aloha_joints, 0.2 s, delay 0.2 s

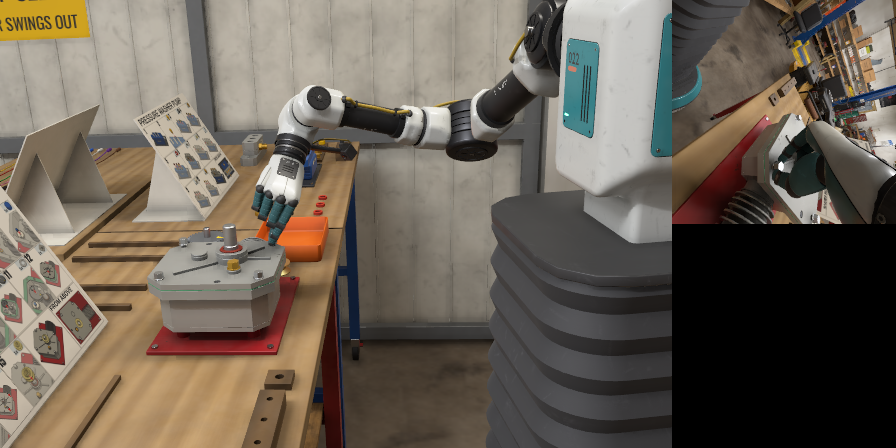R joints 9 55 103 88 -77 -82, 451 -372 1021, 38 -2 -92, 6 100 0, 4, tips 15 34 124, 16 59 126, 7 45 62, -10 42 56, -22 41 51. Torso joints 462. Base. Camera 446 815 1442, -9 -94 -32, -99 11 -4
[0.159, 0.952, 1.800, 1.540, -1.351, -1.432, 0.04, 0.015, 0.034, 0.124, 0.016, 0.059, 0.126, 0.007, 0.045, 0.062, -0.010, 0.042, 0.056, -0.022, 0.041, 0.051, 0.462, 0.000, 0.000, 0.000]

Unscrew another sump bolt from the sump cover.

[-0.057, 0.967, 2.050, 1.067, -1.045, -0.712, 0.13, 0.015, 0.027, 0.124, 0.015, 0.067, 0.126, 0.006, 0.044, 0.068, -0.010, 0.040, 0.062, -0.021, 0.040, 0.056, 0.462, 0.000, 0.000, 0.000]
